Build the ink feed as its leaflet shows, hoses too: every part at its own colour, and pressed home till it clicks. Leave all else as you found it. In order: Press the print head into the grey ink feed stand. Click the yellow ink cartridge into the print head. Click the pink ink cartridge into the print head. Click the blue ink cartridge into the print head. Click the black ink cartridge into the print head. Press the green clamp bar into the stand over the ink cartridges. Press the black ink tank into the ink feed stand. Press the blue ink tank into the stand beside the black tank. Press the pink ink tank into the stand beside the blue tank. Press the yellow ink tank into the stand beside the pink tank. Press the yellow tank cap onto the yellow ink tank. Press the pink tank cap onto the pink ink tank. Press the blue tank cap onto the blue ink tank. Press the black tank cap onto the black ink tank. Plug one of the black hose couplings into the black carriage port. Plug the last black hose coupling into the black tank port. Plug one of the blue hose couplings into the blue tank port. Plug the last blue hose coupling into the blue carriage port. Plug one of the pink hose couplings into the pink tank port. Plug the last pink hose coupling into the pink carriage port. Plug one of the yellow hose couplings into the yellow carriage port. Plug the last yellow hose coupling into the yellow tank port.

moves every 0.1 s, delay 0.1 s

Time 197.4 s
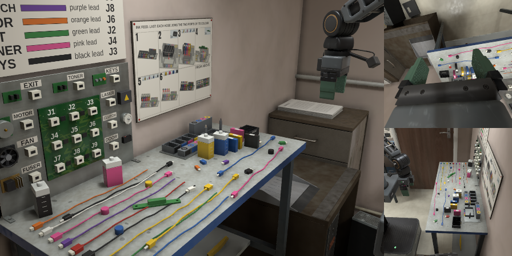C518 R597557503500600500441500419094e628472432

hold
B500500502
B500500508
B500500518
B500500528
B500500536
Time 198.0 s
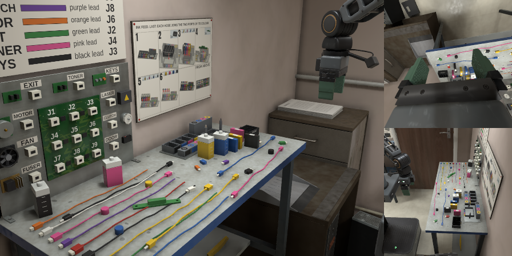C518 R595557502500600500443500418094e627472432

R499500500 B500500544
B500500551
B500500558
R500500499 B500500564
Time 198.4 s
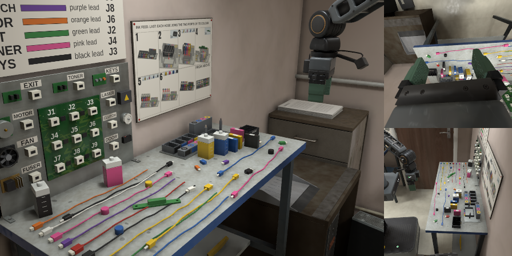C518 R583557495500600500453500412094e624472429

B500500570
B500500575
B500500578
B500500583
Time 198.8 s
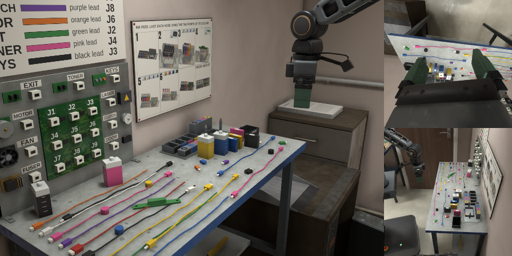C518 R567557480500600500472500404094e620472424

B500500585
B500500584
B500500586
B500500585
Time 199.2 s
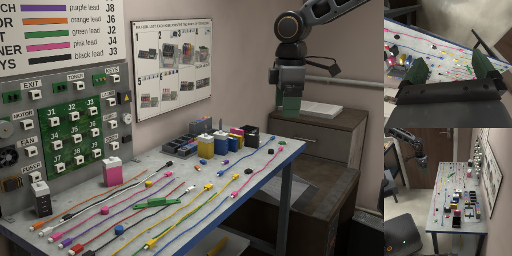C518 R552557459500600500496500400094e617472417

B500500582
B500500579
B500500577
B500500571
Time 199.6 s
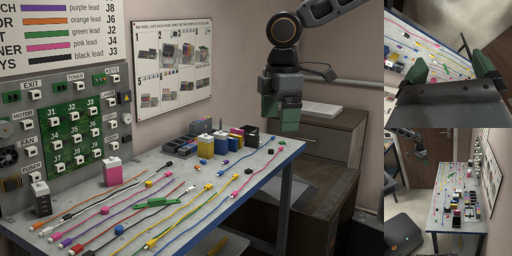C518 R542557434500600500520500402094e615472409

B500500566
B500500560
B500500553
B500500545
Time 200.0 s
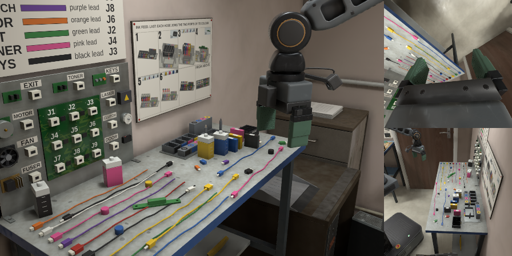C518 R539557413500600500539500408094e615472403

B500500537
B500500529
R500500501 B500500520
B500500511
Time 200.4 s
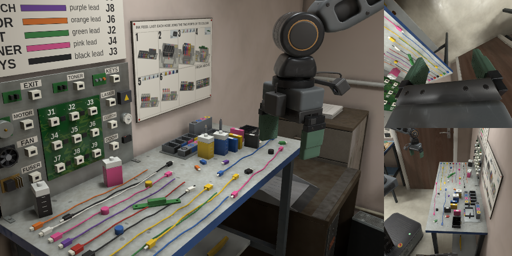C518 R539557400500600500549500413094e616472400

B501500502
B504500492
B510500481
R499500500 B515500470
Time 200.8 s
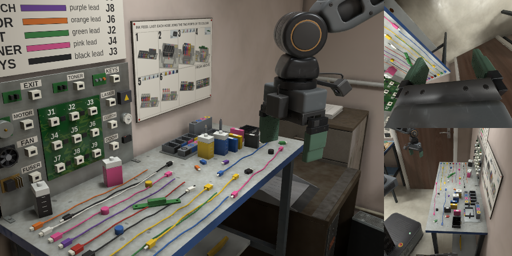C518 R538557399500600500550500414094e615472399

R499500501 B521499461
B525499452
B530498444
B534498438
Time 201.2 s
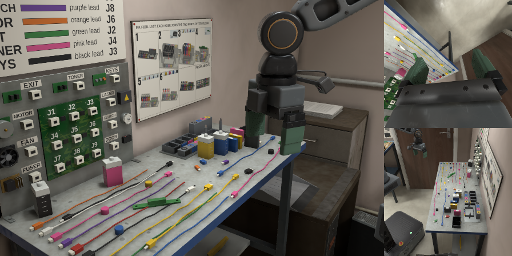C518 R531557407500600500541500409094e608472398

B538498432
B541497427
R499500501 B543497420
B544497419
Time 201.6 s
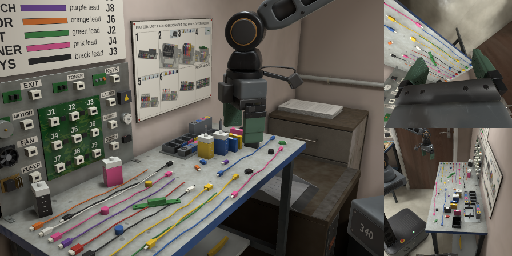C518 R519557423500600500522500402094e593472400

B545496419
B546496417
B545496418
B544497422
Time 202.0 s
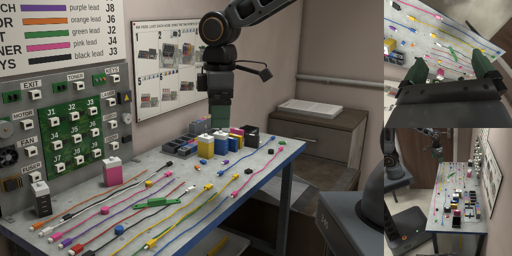C518 R510557447500600500498500400094e575472406

R501500500 B542497424
B540497429
B537497433
B533498441
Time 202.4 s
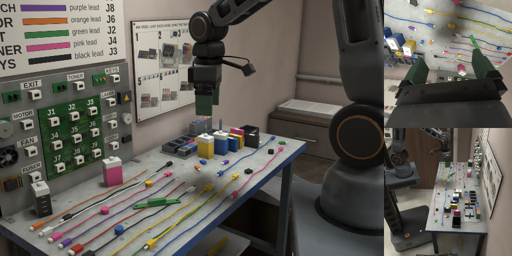C518 R506557469500600500475500403094e560472415

B529498449
B524498457
R500500499 B519499466
B513499477
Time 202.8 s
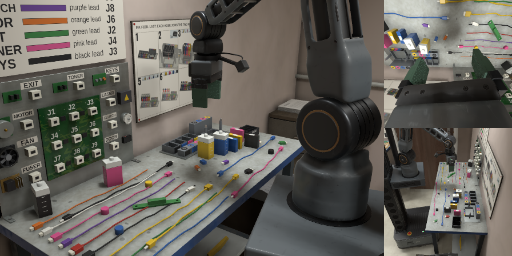C518 R506557486500600500460500408094e551472423

B508499486
R500499499
hold
hold
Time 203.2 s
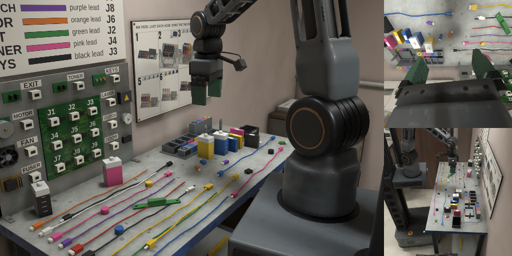C518 R506557490500600500456500410094e549472426

hold
hold
R507504513500501500460 B500500500
R515509529500502500460
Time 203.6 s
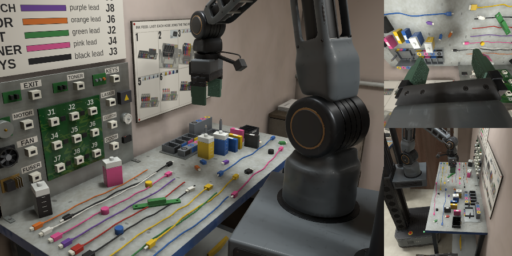C518 R506557490500600500456500410094e549472426

R521513544500504500460
R525514551500505500500
R528515553500505500500
R531516553501504500460
